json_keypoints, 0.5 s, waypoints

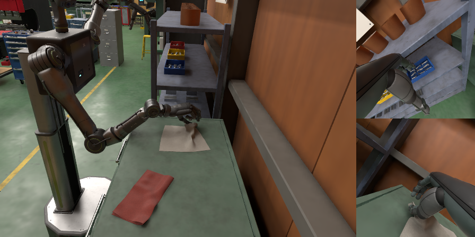R 769 -188 1117, 60 17 -78, 75 20 63, 24, tips 18 34 148, 28 76 149, 7 77 149, -12 48 78, -25 47 71. L 400 409 1496, 0 0 -100, -100 0 0, 114, tips 18 13 147, 25 -124 148, 5 -125 149, -15 -125 145, -33 -123 122. Camera 680 -1287 1707, 0 88 -47, 100 2 5
{"right": {"points": [696.5, -208.3, 1210.3, 752.2, -192.6, 1102.9, 785.7, -183.7, 1130.7], "thumb": [18.1, 34.5, 148.0], "index": [28.4, 76.2, 149.1], "middle": [7.3, 77.1, 148.7], "ring": [-11.8, 47.9, 78.4], "little": [-25.2, 46.8, 70.6]}, "left": {"points": [399.7, 409.3, 1616.5, 332.4, 409.4, 1496.6, 466.6, 409.1, 1496.3], "thumb": [17.9, 12.6, 147.0], "index": [25.1, -124.1, 148.4], "middle": [4.8, -124.5, 149.1], "ring": [-14.9, -125.2, 144.7], "little": [-33.4, -123.0, 122.4]}}

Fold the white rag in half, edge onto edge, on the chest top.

{"right": {"points": [734.2, -209.5, 1271.7, 754.5, -204.3, 1151.5, 794.5, -193.5, 1166.9], "thumb": [18.0, 34.6, 148.0], "index": [28.3, 76.3, 149.1], "middle": [7.3, 77.0, 148.7], "ring": [-11.9, 48.0, 77.5], "little": [-24.9, 46.9, 70.7]}, "left": {"points": [399.7, 408.6, 1617.2, 332.3, 408.9, 1497.3, 466.5, 408.7, 1497.0]}}
